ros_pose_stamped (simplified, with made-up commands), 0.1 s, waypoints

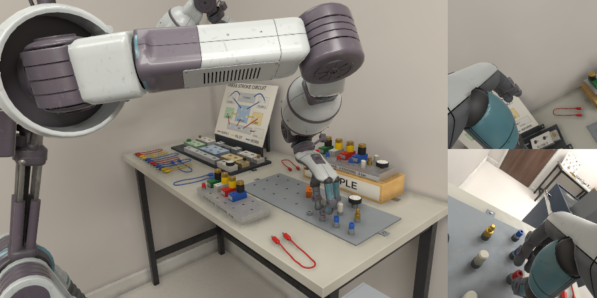R 643 -320 901, -9 -4 -100, -31 -95 6, 17, tips 21 39 153, 34 77 154, 9 77 154. L 752 159 1325, 0 0 -100, -100 0 0, 119, tips 22 14 152, 30 -130 154, 6 -130 154. Camera -125 -869 1372, 58 76 -29, 78 -62 -7
right_pose: {position: {x: 0.6433, y: -0.3202, z: 0.9011}, orientation: {x: 0.986, y: -0.157, z: -0.041, w: 0.026}}
right_gripper: {position: 0.0173}
right_thumb: {thumb_x: 0.0215, thumb_y: 0.0392, thumb_z: 0.1527}
right_index: {index_x: 0.0339, index_y: 0.0770, index_z: 0.1544}
right_middle: {middle_x: 0.0092, middle_y: 0.0769, middle_z: 0.1541}
left_pose: {position: {x: 0.7524, y: 0.1589, z: 1.3251}, orientation: {x: -0.706, y: 0.708, z: -0.002, w: 0.001}}
left_gripper: {position: 0.1190}
left_thumb: {thumb_x: 0.0215, thumb_y: 0.0136, thumb_z: 0.1519}
left_index: {index_x: 0.0299, index_y: -0.1296, index_z: 0.1536}
left_middle: {middle_x: 0.0058, middle_y: -0.1301, middle_z: 0.1545}

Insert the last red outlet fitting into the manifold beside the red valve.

right_pose: {position: {x: 0.6434, y: -0.3202, z: 0.8953}, orientation: {x: 0.986, y: -0.157, z: -0.040, w: 0.026}}
right_thumb: {thumb_x: 0.0215, thumb_y: 0.0393, thumb_z: 0.1527}
right_index: {index_x: 0.0338, index_y: 0.0774, index_z: 0.1545}
right_middle: {middle_x: 0.0090, middle_y: 0.0773, middle_z: 0.1541}
left_pose: {position: {x: 0.7517, y: 0.1587, z: 1.3255}, orientation: {x: -0.706, y: 0.708, z: -0.006, w: 0.006}}
